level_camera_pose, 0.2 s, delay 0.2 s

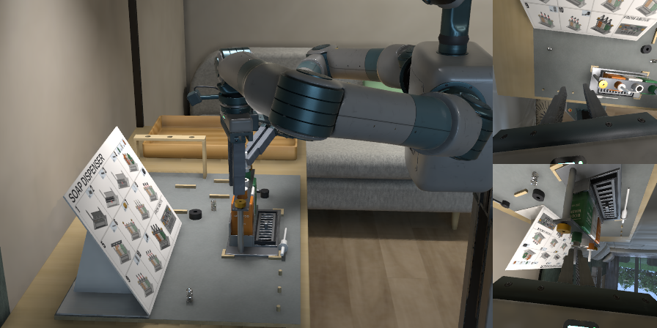R -3 634 1653, -51 42 -75, 83 0 -56, 7. L -24 593 1391, 0 100 0, -19 0 98, 40. Base. Camera 1661, 0 37 93, 100 1 0
R499659663449542425583500444007 L494648598500600500481500598040 B500500500

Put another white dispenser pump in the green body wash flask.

R499661664449542425583500444000
